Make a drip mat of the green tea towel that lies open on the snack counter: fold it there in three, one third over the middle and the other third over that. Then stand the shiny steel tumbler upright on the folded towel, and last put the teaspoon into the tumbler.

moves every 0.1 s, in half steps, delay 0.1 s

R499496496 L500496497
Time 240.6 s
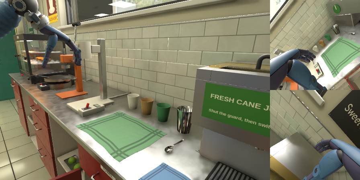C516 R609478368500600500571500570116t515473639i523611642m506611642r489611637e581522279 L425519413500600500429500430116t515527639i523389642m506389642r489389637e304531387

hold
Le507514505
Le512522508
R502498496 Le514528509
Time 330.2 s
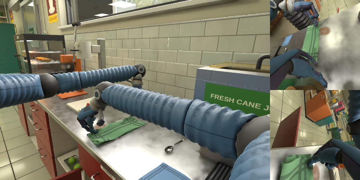C516 R453594409508593537401503514000t516532644i515545643m507539571r491536557e557539301 L497593466497597524511476597037t515496643i515421642m506466580r491469571e400543417

R500490497t500506500i501499495m500497504r500498506 L500488497t500509498i500491500e507486502
R500490497t499489501i499517499m500495507r500496511 L499488496t500510498i500490500e506482503
R500488497t499485500i500519500m500497506 L497482494t500511501i500489500e499480501
R500486497t498483500i500520502m500498505r500499506 L495476491t500511500i500489500e496482501
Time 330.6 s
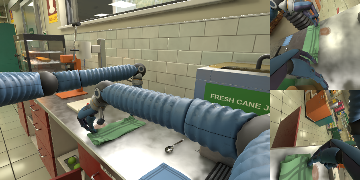C516 R453593409508593537401503514001t517528645i515553641m506535575r491532566e558538301 L497591466497597524511476597052t515506642i515411642m506466580r491469571e399539417

R500476497t498493500i500507501r500500503 L494460487t500507501i500490500e497482503
R500466494t498499500i500499500 L495450480t500508498e494476503
R502454490i500497500m500500503 L503450476499492499500e496466504
R502448485500502500500 L513456472499482499500e503474503
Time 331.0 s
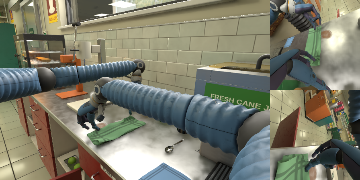C516 R453588409508593537401503514016t516518645i515565642m506534577r491532570e558534301 L496583463497597524510476597068t515516642i515400642m506466580r491469571e396533418

R501446472500512500500 L521458464497474497500
R502444460501524499500 L530458456495470494500
R504434448503532500500t499500500m501501502e525434483 L533456453495468494500
R504424439503536500500e525430480 L535456452493468495500
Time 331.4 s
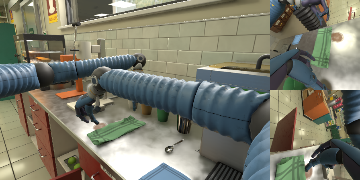C516 R454577402513592536404503526015t516519645i515564642m506534578r491532571e563523298 L501575455495598521490479597070t515518642i515399642m506466580r491469571e395531418

R506418435503536500500e522436480 L539454451493468495500
R506418435501536499500t499500499m500501503 L542456451495468494500e510498499
R506420435501536499500t498500499 L546462453495468494500e513492499
R506416435503536500500 L549460455495468494500
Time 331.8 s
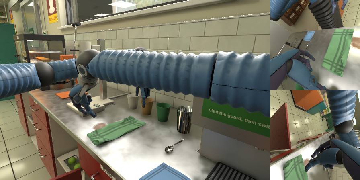C516 R456560389522592533414503551015t517519645i515564642m506534579r491532571e568507293 L510567445494599516467483593070t515518641i515399642m506466580r491469571e397529419

R506424432501536501500m500500502 L552474456495468494500
R506420435500538500500 L556478460495468494500e530520497
R507418437501538499500 L561480463495468494500
R507420437501536499500m500500502 L565486465495468494500
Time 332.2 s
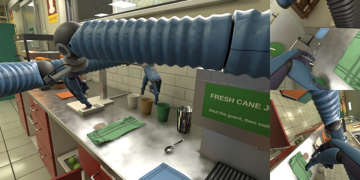C516 R458543375530591527431501572014t517521644i515564642m506535579r491532571e569494289 L521562437495599510445488583070t515518641i515399642m506466580r491469571e402531418

R506418435501536499500 L571490468495468494500
R504420436501536499500 L576492468495468494500
R505434446501530499500 L579496468496468496500e547502492
R503450459501522499500 L582496466497468494500
